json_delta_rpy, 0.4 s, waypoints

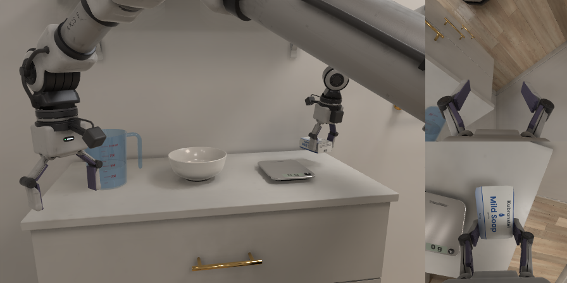R 494 -512 67, 16 -9 -98, -48 -88 1, 60. L 680 247 104, 0 0 -100, 0 100 0, 96. Camera 148 538 334, 58 -78 -23, -81 -59 -1

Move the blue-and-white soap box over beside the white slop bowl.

{"right": {"position": {"x": -9.1, "y": 73.5, "z": 7.9}, "rotation": {"roll": 0.4, "pitch": 0.4, "yaw": 17.8}, "grip": 0.53}, "left": {"position": {"x": -3.9, "y": -15.8, "z": -2.7}, "rotation": {"roll": -1.5, "pitch": 2.9, "yaw": 2.9}}}
